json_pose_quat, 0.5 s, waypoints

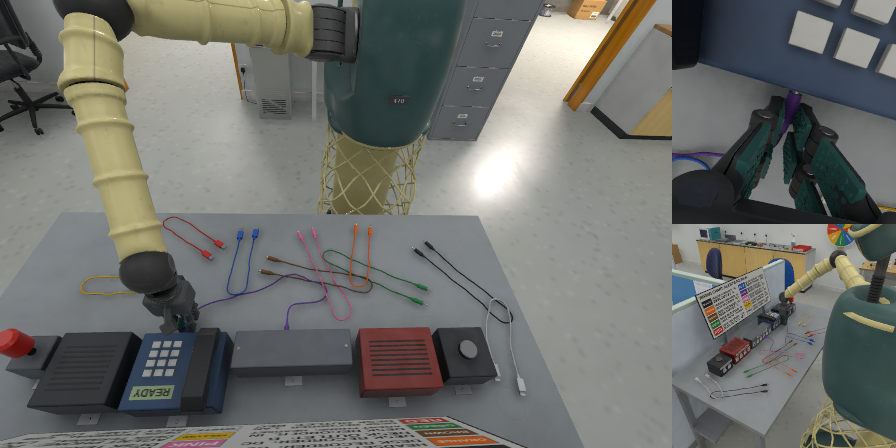R 724 -540 864, 0 0 -100, 1 -100 0, 11. Base. Camera 1024 -234 1593, -64 7 -77, 3 100 6
{"arm": {"position": [0.724, -0.540, 0.864], "rotation": [0.000, -1.000, -0.003, -0.002], "gripper": 0.011}, "base": [0.000, 0.000, 0.000]}

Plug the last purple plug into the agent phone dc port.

{"arm": {"position": [0.728, -0.542, 0.862], "gripper": 0.000}}
